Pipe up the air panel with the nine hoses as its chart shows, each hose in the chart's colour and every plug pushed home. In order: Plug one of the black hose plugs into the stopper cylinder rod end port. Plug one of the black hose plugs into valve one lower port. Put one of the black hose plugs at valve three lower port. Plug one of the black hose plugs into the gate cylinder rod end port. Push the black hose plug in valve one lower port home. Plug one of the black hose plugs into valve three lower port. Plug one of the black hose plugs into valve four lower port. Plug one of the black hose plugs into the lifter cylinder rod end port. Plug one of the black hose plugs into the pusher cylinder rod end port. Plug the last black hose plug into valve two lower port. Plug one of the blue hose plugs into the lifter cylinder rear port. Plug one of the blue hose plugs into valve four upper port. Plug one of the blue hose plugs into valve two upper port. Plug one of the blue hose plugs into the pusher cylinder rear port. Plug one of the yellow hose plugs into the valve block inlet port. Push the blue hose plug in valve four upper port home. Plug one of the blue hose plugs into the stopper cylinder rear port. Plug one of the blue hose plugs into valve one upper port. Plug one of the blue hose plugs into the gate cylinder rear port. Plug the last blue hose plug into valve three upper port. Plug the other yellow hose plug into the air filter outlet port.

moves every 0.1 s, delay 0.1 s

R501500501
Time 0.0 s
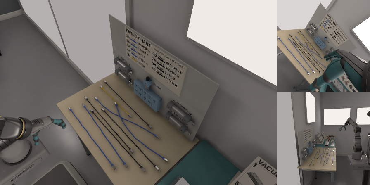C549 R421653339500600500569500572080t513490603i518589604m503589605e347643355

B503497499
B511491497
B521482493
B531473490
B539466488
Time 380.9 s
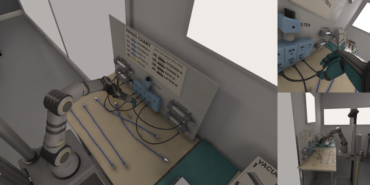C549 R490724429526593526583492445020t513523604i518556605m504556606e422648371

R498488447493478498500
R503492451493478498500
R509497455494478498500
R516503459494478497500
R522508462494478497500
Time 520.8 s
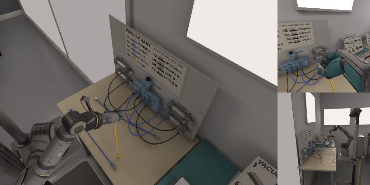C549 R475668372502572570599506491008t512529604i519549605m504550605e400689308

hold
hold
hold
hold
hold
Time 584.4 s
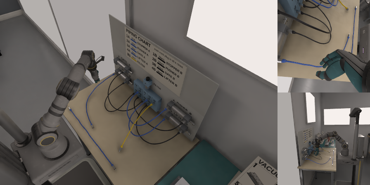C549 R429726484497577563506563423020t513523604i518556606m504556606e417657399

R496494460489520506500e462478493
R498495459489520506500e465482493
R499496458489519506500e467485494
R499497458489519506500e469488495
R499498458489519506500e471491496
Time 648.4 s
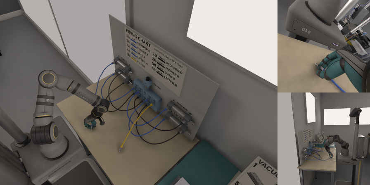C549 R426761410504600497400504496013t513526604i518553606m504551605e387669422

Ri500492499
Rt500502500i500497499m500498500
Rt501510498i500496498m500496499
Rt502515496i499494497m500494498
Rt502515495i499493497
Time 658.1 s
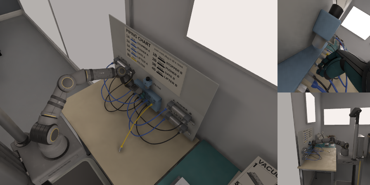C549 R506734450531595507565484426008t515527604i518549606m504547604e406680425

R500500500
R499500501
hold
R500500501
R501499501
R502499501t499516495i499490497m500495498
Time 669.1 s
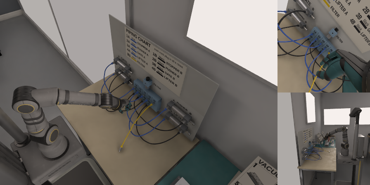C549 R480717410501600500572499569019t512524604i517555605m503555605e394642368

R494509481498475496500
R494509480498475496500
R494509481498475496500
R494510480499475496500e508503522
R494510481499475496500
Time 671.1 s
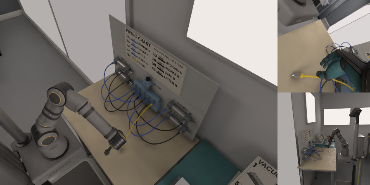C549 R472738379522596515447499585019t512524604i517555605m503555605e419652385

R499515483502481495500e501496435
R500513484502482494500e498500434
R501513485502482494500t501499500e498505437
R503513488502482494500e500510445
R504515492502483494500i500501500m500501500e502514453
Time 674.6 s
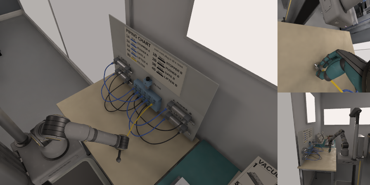C549 R474760375535593513417525549021t513523604i517556605m503556605e423657347

hold
hold
Rt500502500i500498500m501498500
Rt500505500i500496500m501496500
hold
Rt500504500i500496500m500496500
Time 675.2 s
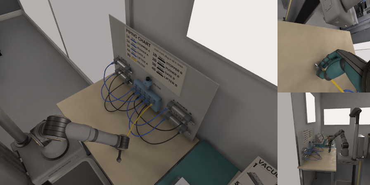C549 R474760375535593512417525549015t513525604i517553605m504554605e424658347

Rt500499500i500501500m500496500
Rm500496500
Rm500496500
Rm500498500
Rt500506499i500498500m500500499
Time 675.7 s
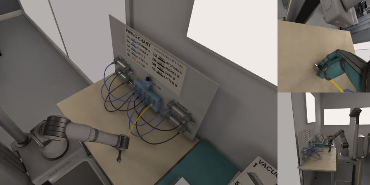C549 R474760375535593512417525549013t513524605i517552605m504549605e424658347

Rt501511497i500495499m500499499
Rt501515495i500492497m500497498
Rt501512496
Rt500507498i500495499
Rt500509498i500494499m500496499
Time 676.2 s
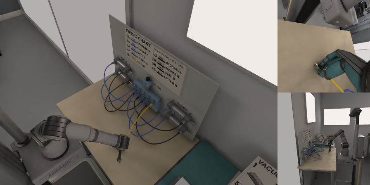C549 R474760375535593513417525549009t513528604i517551604m504550605e424658347

R500499500t501514496i500491498m500494498
R500498501t501515495i500491497
R500496501t501516494i499490496m500493497
R499494501500501501500
R499492501
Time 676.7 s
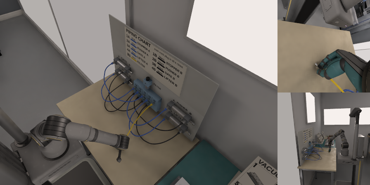C549 R474760375535593513417525549008t513528604i517550605m503549605e424658348

R498490501500502501500
R497486502500504502500
R496483504499506503500
R494479505498509504500
R493476507498511504500
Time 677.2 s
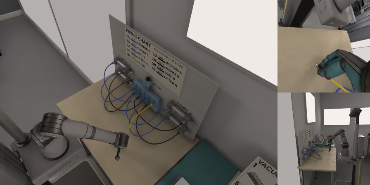C549 R473755376534594510419523553008t513528604i517550605m503549605e421655349

R492474508497514505500
R492474509497515505500
R491475511497516506500
R491476513497517506500
R491476515498518506500
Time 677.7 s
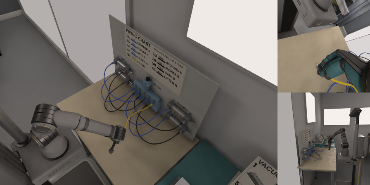C549 R469745379528596500429521567008t513528604i517550605m503549605e414649354

R492478515498518506500
R494485512499513505500
hold
R499497503
hold
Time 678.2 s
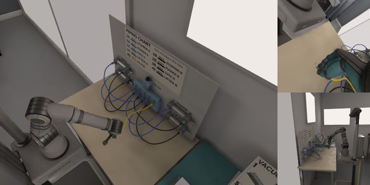C549 R466738383521597493441518579008t513528604i517550605m503549605e409646359

hold
hold
hold
Rt500516495
hold
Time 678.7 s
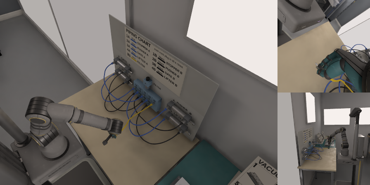C549 R466738383521598493442518579008t513528604i517550605m503549605e409646359

R500498501499501500500
R498493506499506502500
R496487511498512503500
R494482515498517505500
R493480517498519506500
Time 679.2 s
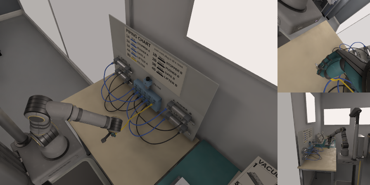C549 R465736385519598490447518583008t512528605i517549604m503549605e407645361

R493479518498520506500
R493479519498520506500
R495481520499521506500
R496483522500521506500
R498484523501521506500
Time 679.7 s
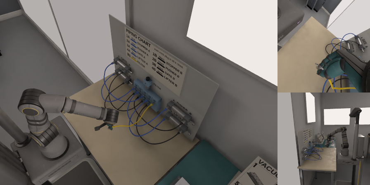C549 R462728392507598484471517594008t512528605i517549604m503549605e400643366

R499485523501522506500t501518493
R500486523502522506500t501517494
R501486523502522506500t501518493
R501486523502522505500t501520492i500489496m501492497
R502485523502522505500t501517493i500490496m501493497
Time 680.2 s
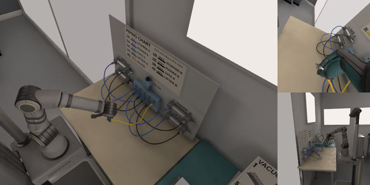C549 R461722401494599485500515599008t512528604i517550604m503549605e396642370

R501485523502522505500t501516494i500491497
R502486522502522505500t501517494i500490497
R504487521502522505500t501520493i500489496
R505488521502522504500t501522491i500487495m500491496
R507489520503522503500t501516494i499491496m500493497
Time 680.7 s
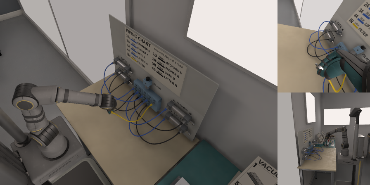C549 R461716411483598492532513594008t513528604i518549605m504549605e392642372

R508490519503523502500
R509491518503523501500
R510492517503522501500i500491497
R510492517503522501500
R510492517503522502500
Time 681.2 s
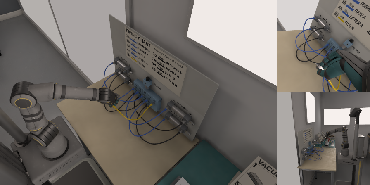C549 R464712418479598501556511582008t513528604i517549605m504549605e390642374

R510491517503523502500
R510491517503523501500
R510492517503523501500
R510492517503523501500e496501507
R511493516503522501500
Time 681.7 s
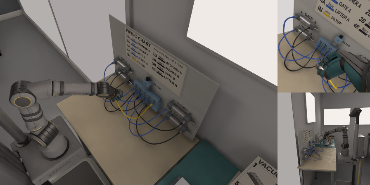C549 R468709426479597512581510558008t513528604i518549605m504549605e388642375

R513494515503523501500t501518494
R514495514503523500500t501516494
R516496512503523500500
R516497511503523500500t502519493i499490496m500492496
R517497512503523499500t502518493
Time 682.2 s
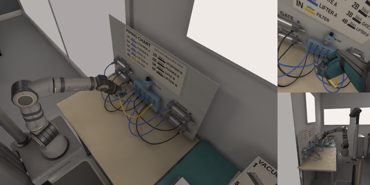C549 R474707431483596522595510530008t513528604i518549605m503549605e389642376

R517497511503523499500m500493497
R517496511503523499500t502520492i500489495m501492496
R517496511504523499500t502517494i500490497m501493497
R518496511504523499500t502519492i500489495m501492496
R518497511504523499500t502522491i499487495
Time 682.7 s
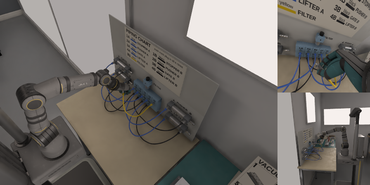C549 R480706436492595530600509500008t513528604i518549605m504549605e398643371

R519498510503524499500t502523490m500491495
R518499510503524498500m500491496
R518500509503523498500
R517500508503523498500
R517501507503523498500
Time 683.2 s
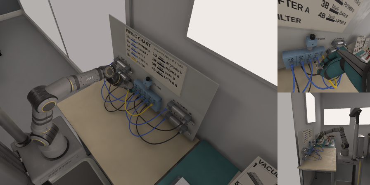C549 R487705440503594535595508469008t513529604i518550605m503549605e409645372

R517501507503524498500
R517501507503524498500
R517501507503524498500
R517502507502523498500
R516502507502521498500
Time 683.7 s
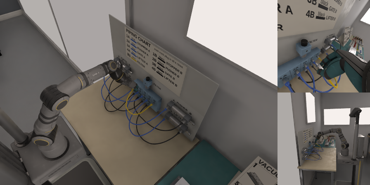C549 R494705443515592535582508443008t513529604i518550605m503549605e416649377

R516503507502519498500
R515503507502515499500e520517515
R514504508502511499500
R514505509t502522491i499486494
R513506509
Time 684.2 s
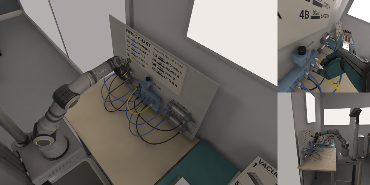C549 R500707446524591533567509426008t513529604i518550605m503549605e424655384

R511506509
R510505508t501519493i500488495
R508503506t501515495i500490496m500493496
R506502504
hold
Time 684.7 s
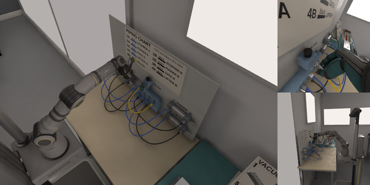C549 R504709449525591533566509425008t513528604i518549605m503548605e428660388

Rm501494497
hold
hold
hold
hold
R501500499
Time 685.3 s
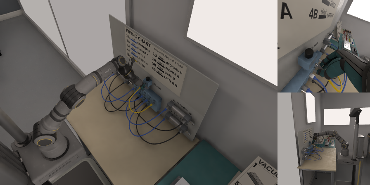C549 R505709450525591533566509425008t513527604i517549604m504548604e428661388

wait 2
R501500500
R502501501
R503501502
R504500502
hold
R503499501
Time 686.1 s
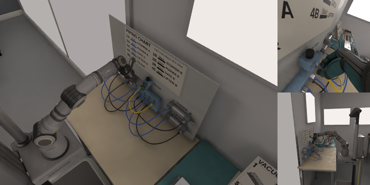C549 R505709450525591533566509425008t513527604i517549604m504548604e429661389

R503500501
hold
R502500501
hold
Rt501517494i500492497m500495498
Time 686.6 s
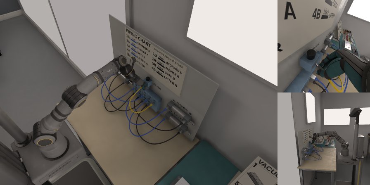C549 R506709451525591533566509425008t513527605i517549604m504548604e429662390

Rt501519493
Rt501521492i499490496m500493497
Rt502523490i499488495
Rt502524490m500492496
Rt502517494i500492497m500494497
Rt502519493i500490496m501493497
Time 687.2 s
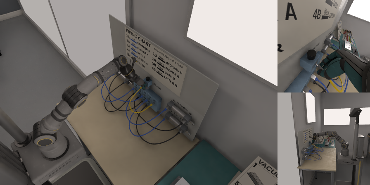C549 R506709451525591533566509425008t512528604i517549604m503548605e429662390

R501499500t501514495i500494498m501495498
Rt501513496
R501499501
R501498501t502514495i499493497
Rt502515494i499492497
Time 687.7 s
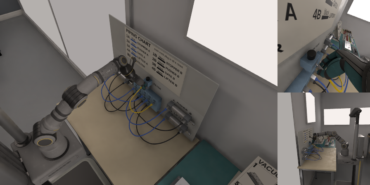C549 R506709451525591533566509425009t512527604i518549605m504549605e430662390

R501497500t502515495i500493497
R501497500500500500500i500493498
Rt502514496
R501497500
R501497500
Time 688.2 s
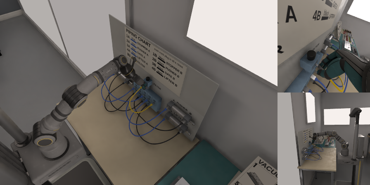C549 R506709451525591533566509425009t512528604i517549605m504549605e430663390

hold
R501497500
R501497500
hold
R501497501
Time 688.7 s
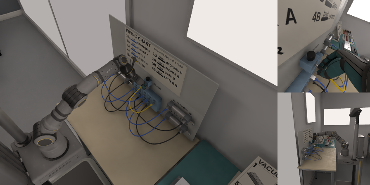C549 R506708451525591533566509425009t512528605i517549605m504549605e429662390

hold
hold
hold
Rt503513496
R502498500i500494498m500495498
Rt504512496
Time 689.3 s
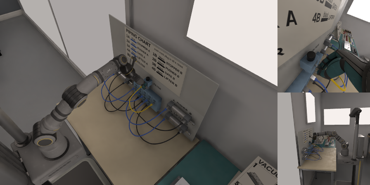C549 R506708451525591533566509425009t512527605i517550605m504549605e429662390

R502497500
hold
R501497501
Rt503512496i500495498
R502497501
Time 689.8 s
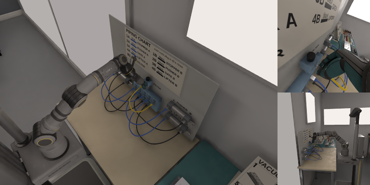C549 R506707451525591533566509425009t513527604i517550605m504549605e429662390

hold
hold
hold
hold
R501501501t503514495i500493497
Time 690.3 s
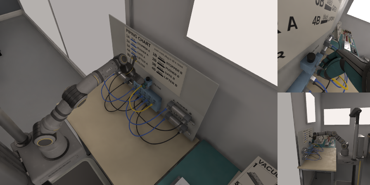C549 R507707451525591533566509425009t513527604i517550605m503549605e429663390

Rt504523491i499487495m500491496
R502501501t505528487i499483493m501489495
R503501502
R503501502t505528487m501489494
R504502502i502485493
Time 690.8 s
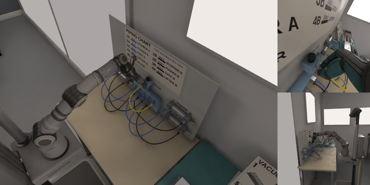C549 R507707451525591533566509425007t512528604i514548604m504548605e430663391

R504502503i503486494
R504502503
hold
hold
hold
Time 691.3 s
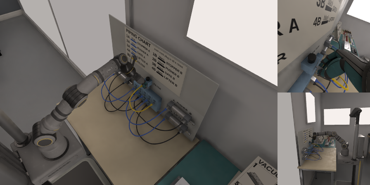C549 R507706451526591533566509425006t511529604i518546604m504549605e430663391

R503503504
R504503504
hold
Rt508528487i498487494m500487493
hold
hold
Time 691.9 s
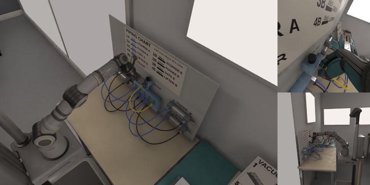C549 R507706452526591533566509425006t511529604i518546604m502549605e430664392

hold
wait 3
R504503503
R504504504t509528487i500488495m504486493
hold
hold
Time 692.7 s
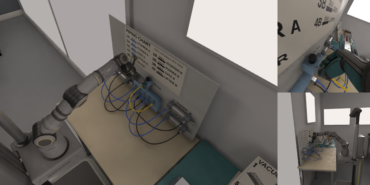C549 R508706452526591533566509425006t511529604i516546604m502549605e430664392

Rt509528486m498487493
hold
hold
hold
R504504504
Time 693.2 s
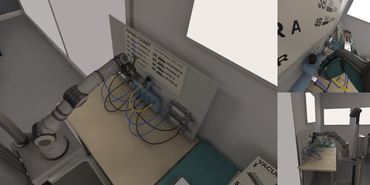C549 R508706452526591533566509425006t511529604i516546604m504549606e430664392

hold
hold
R504504504
Rt510528487i501489495m500486492
hold
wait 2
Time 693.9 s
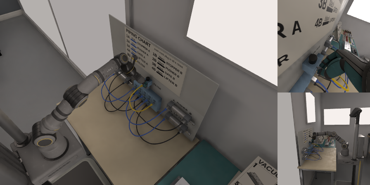C549 R508706452526591533566509425006t512529604i517547604m505549605e430664392

hold
hold
R505503504
hold
hold
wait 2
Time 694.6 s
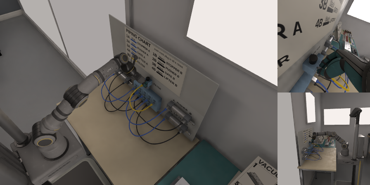C549 R508706452525591533566509425006t514529604i518547604m505549605e430665393

hold
R504504503
R504504504
hold
hold
hold
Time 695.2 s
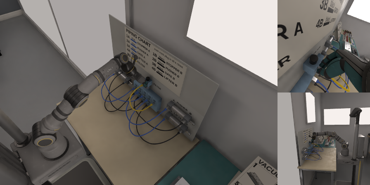C549 R508706452526591533566509425006t515529604i518547604m505549605e431665393

R503502502t503514495i499494498m499492496
R502502500500500501500t499500500i500499500m500499500
R500501498503500505500t500499500i500501500m500501500
R499502497507500510500t500499500i501502500m501502500
R497502496510499514500t501499500i500503500m501502500
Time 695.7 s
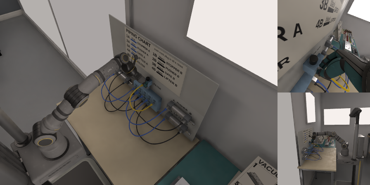C549 R508706452523591535566512425009t514527604i517548604m505550606e431665392

R496502495510499515500t500498499i500503500m501502499
R497501496508499511500t500496499i500504500m500503499
Ri500503500m500503500
R499500499t500498500
hold
